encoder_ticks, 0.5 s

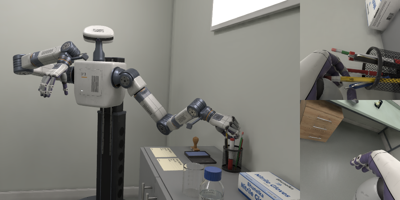R joints 98 3 -77 95 -118 102 -95, 511 101 288, 0 0 -100, 100 0 0, 96, tips 15 -12 123, 21 106 124, 4 106 125, -13 107 122, -28 104 102. L joints -15 38 62 96 -1 -62 -7, 228 847 124, -30 62 -73, -66 -68 -31, 5, tips 18 -32 106, 18 -62 108, 7 -43 74, -10 -40 66, -22 -39 60. Torso joints 655. Camera 1452 974 419, -91 -40 -12, -41 91 4
3165,2087,1177,3129,701,3214,966,96,15,-12,123,21,106,124,4,106,125,-13,107,122,-28,104,102,1875,2481,2750,3142,2039,1345,1965,5,18,-32,106,18,-62,108,7,-43,74,-10,-40,66,-22,-39,60,655

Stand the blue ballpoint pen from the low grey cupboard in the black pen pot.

3165,2087,1177,3129,701,3214,967,96,15,-12,123,21,106,124,4,106,125,-13,107,122,-28,104,102,1850,2503,2806,3192,2089,1283,1926,5,18,-32,106,18,-62,108,7,-44,73,-10,-40,65,-21,-39,60,655
